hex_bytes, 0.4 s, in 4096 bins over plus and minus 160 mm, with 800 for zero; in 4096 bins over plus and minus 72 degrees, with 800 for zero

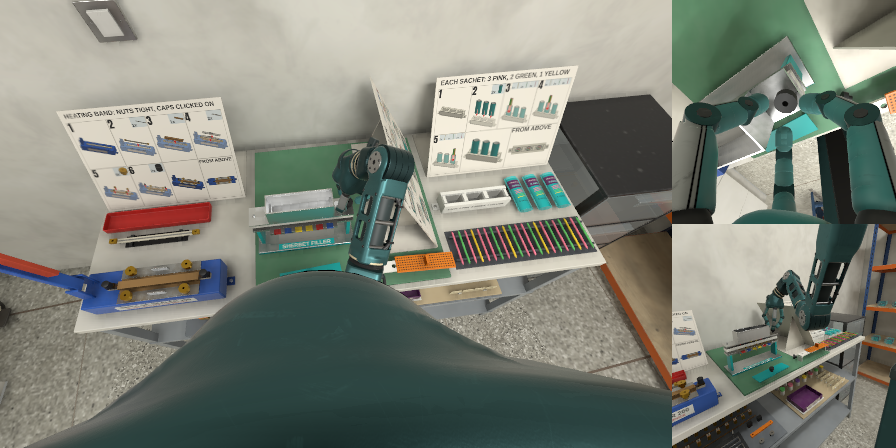R 30 642 411, -11 99 6, 55 12 -83, 34, tips 0 -25 153, 22 13 152, -21 12 152. Base. Head -7 62. Camera 824, 0 88 47, 100 0 0

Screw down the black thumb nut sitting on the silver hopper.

80A7F87FB7907BA644C4B800800800800800800800800800800800800800800
